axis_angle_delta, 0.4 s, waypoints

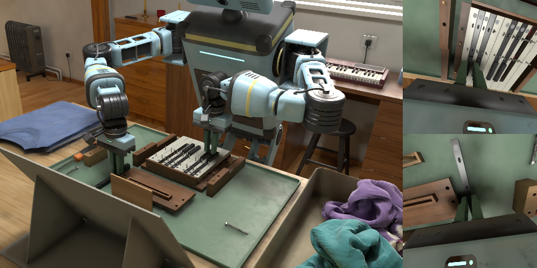R 556 -117 33, -1 0 -100, 0 -100 0, 10. L 364 94 92, 0 0 -100, 0 -100 0, 14. Base. Camera 1267 585 649, -77 -45 -44, -53 85 5

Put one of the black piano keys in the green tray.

right position: 0.0 0.0 -0.1; gripper: 2.5
left position: -0.1 0.0 -1.5
base: 0.0 0.0 0.0
